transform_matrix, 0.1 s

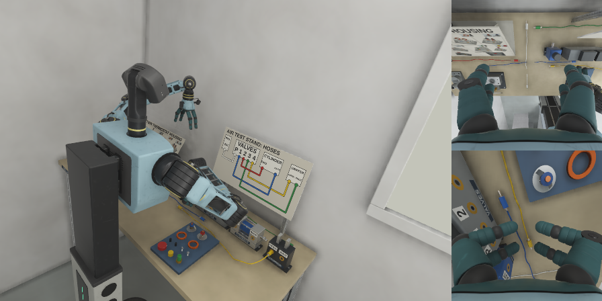R 348 -22 91, -1 -1 -100, -98 21 1, 22, tips 19 -19 109, 19 19 109, -19 19 109, -19 -19 109. L 504 264 406, 0 0 -100, 0 -100 0, 112, tips 19 66 131, 19 -66 131, -19 -66 131, -19 66 131. Base. Camera -400 -767 856, 72 57 -39, 66 -73 15
right matrix: -0.214 -0.977 -0.008 0.348 -0.977 0.214 -0.010 -0.022 0.012 0.005 -1.000 0.091; gripper: 0.022; thumb: 0.019 -0.019 0.109; index: 0.019 0.019 0.109; middle: -0.019 0.019 0.109; ring: -0.019 -0.019 0.109
left matrix: 1.000 0.000 -0.002 0.504 0.000 -1.000 0.000 0.264 -0.002 0.000 -1.000 0.406; gripper: 0.112; thumb: 0.019 0.066 0.131; index: 0.019 -0.066 0.131; middle: -0.019 -0.066 0.131; ring: -0.019 0.066 0.131
base: 0.000 0.000 0.000

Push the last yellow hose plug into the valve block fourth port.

right matrix: -0.024 -1.000 -0.001 0.355 -1.000 0.024 -0.006 0.032 0.006 0.000 -1.000 0.061; thumb: 0.019 -0.020 0.109; ring: -0.019 -0.020 0.109
left matrix: 1.000 0.001 -0.001 0.504 0.001 -1.000 -0.001 0.264 -0.001 0.001 -1.000 0.405
